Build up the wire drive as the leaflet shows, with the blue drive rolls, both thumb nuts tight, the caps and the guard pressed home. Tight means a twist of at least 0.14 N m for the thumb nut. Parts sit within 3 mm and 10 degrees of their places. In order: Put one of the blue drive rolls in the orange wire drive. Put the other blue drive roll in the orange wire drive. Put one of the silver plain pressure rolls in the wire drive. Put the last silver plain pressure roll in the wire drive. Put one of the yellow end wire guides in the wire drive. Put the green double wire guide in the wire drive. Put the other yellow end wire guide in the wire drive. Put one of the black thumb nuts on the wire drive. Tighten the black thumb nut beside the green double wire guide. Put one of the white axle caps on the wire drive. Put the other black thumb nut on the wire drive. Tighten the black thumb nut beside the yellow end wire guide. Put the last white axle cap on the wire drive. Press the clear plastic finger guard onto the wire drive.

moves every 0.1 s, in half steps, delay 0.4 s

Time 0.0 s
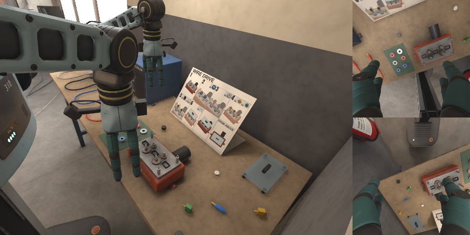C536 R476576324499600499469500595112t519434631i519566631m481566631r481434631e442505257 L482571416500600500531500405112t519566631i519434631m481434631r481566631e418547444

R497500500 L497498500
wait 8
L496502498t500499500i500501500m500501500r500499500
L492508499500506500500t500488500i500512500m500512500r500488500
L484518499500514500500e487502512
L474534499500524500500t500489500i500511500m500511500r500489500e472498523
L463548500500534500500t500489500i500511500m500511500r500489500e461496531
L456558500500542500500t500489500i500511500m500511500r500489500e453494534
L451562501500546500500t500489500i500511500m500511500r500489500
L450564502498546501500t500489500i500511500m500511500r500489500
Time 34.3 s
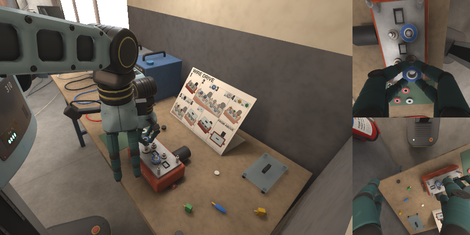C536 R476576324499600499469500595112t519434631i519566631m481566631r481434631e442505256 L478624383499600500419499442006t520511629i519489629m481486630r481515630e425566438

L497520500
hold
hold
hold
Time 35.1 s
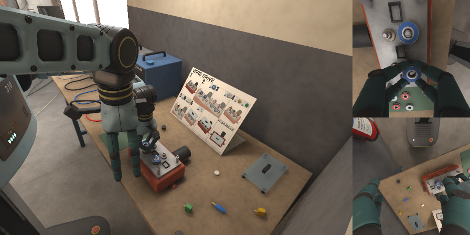C536 R476576324499600500469500595112t519434631i519566631m481566631r481434631e442505256 L478630383499600500419499442006t520511629i519489629m481486630r481515630e425569438

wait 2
L498500501503500500500
hold
L500502500
L502504499
L499506498
L499506498
L497506500
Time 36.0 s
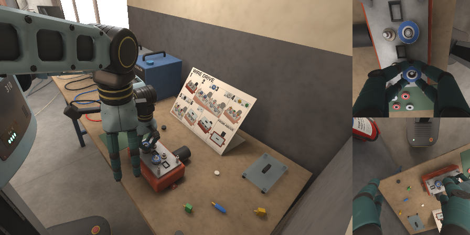C536 R476576324499600499469500595112t519434631i519566631m481566631r481434631e442505257 L478631384499600501419500442006t520511629i519489629m481486630r481515630e425569438

L496506501
hold
hold
L498500501
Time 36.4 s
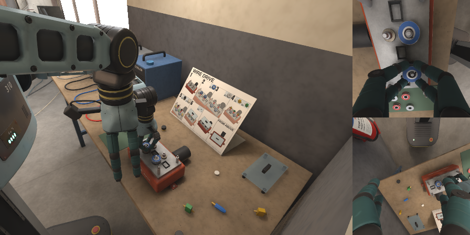C536 R476576324499600500469500595112t519434631i519566631m481566631r481434631e442505257 L478631383499600501419500442006t520511629i519489629m481486630r481515630e426569437

L498500501
hold
hold
L498502501
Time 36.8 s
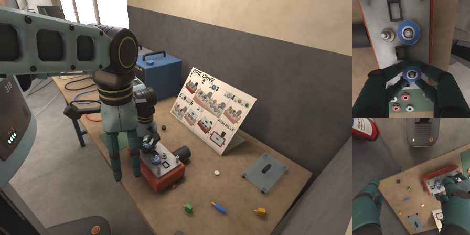C536 R476576324499600500469500595112t519434631i519566631m481566631r481434631e442505257 L478632383499600501419500442006t520511629i519489629m481486630r481515630e426569437

L497504500
L497506500
L497506500
L497508500
L497506500
L497504500
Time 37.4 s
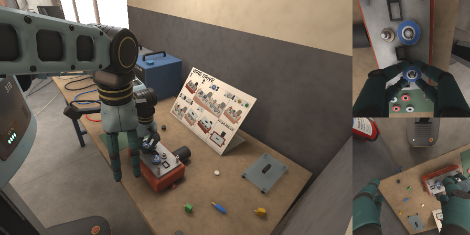C536 R476576324499600500469500595112t519434631i519566631m481566631r481434631e442505257 L478633383499600501419500442006t520511629i519489629m481486630r481515630e426570437

hold
hold
L497502500t499492496i500517492m500517492r500480491
Lt499500499i500506497m500507496r500491496
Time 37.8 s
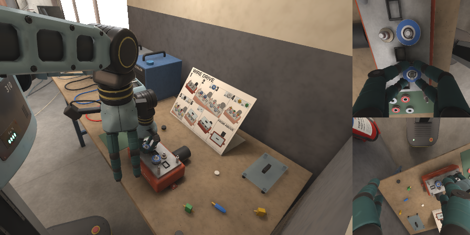C536 R476576324499600500469500595112t519434631i519566631m481566631r481434631e442505257 L478634383499600501419500442006t520511629i519489629m481486630r481515630e426570437

Lt499510502i500492501m500494500r500504500
Lt499513503i500487502m500490502r500508501
Lt499513503i500486502m500489502r500509501
Lt499508501i500488501r500508501
Lt499502500i500489501m500497500r500503500
hold
Lt500498500i500494501
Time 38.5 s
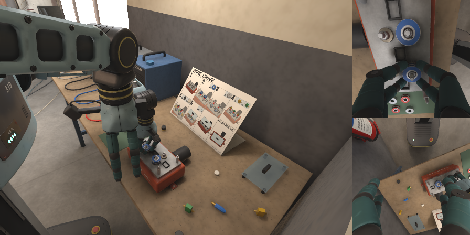C536 R476576324499600500469500595112t519434631i519566631m481566631r481434631e442505257 L478634383499600501419500442022t519521631i519483630m481480631r481520631e426570437

L498500501
hold
hold
L498486501t500501500i500497501
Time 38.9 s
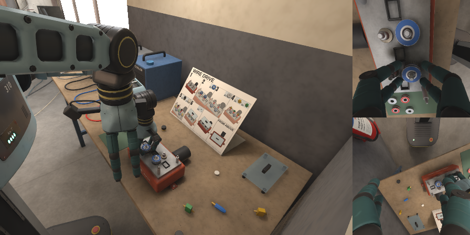C536 R476576324499600500469500595112t519434631i519566631m481566631r481434631e442505257 L478634383499600501419500442034t518525631i519474630m481476631r481525631e426570437

L497468502
L497436502i500501501
L495414506i500504500
L492410526
L486424549500498500500
L481452576500496500500
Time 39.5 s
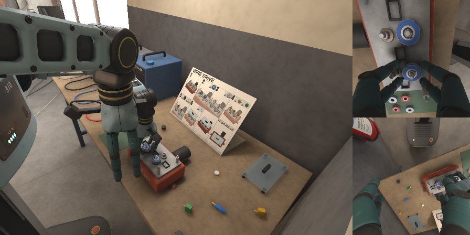C536 R476576324498600499469500595112t519434631i519566631m481566631r481434631e442505257 L478632383499600501419500442037t519525631i519471631m481476631r481524631e425569438

L476476596500494500500
L473494606
L472502609500494500500e431496552
Re504494502 L472502609500494500500
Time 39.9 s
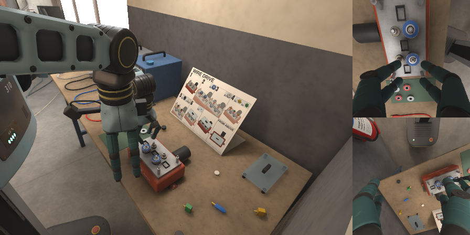C536 R476576323498600500469500595112t519434631i519566631m481566631r481434631e442505256 L477618388499600501419500441034t519525631i519475631m481476631r481524631e422563443

L474500608500494500500e430492543
Re501504502 L475500609500494500500
L475502609500494500500
L475518602500494500500
